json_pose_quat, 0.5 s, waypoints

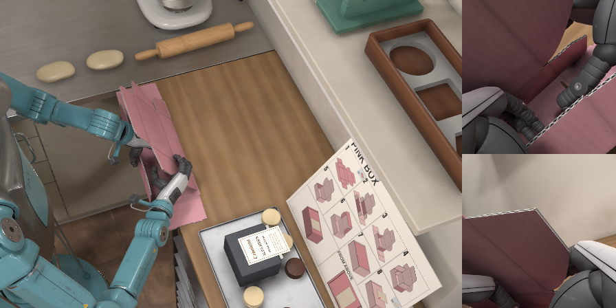R 473 7 971, 3 95 -31, 97 5 24, 52, tips 15 14 125, 21 79 125, 4 82 126. L 439 68 927, 0 -1 -100, -100 0 0, 61, tips 15 -7 124, 20 -83 125, 4 -83 125. Base. Camera 242 -851 2353, 25 50 -83, 93 -37 6
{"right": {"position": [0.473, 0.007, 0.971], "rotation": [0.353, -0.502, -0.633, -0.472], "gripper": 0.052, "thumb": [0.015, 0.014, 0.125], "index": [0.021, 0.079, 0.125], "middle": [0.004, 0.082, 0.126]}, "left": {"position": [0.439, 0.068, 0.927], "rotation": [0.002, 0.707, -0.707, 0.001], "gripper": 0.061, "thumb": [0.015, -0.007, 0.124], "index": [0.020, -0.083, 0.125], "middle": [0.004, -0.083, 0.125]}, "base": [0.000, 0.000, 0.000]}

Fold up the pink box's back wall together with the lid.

{"right": {"position": [0.470, 0.007, 0.965], "rotation": [0.352, -0.497, -0.639, -0.470], "gripper": 0.037, "thumb": [0.015, 0.014, 0.124], "index": [0.022, 0.079, 0.125], "middle": [0.004, 0.071, 0.124]}, "left": {"position": [0.439, 0.069, 0.921], "rotation": [0.008, 0.706, -0.708, -0.007], "gripper": 0.058, "thumb": [0.015, -0.009, 0.125], "index": [0.021, -0.082, 0.125], "middle": [0.004, -0.082, 0.125]}, "base": [0.001, 0.000, 0.000]}
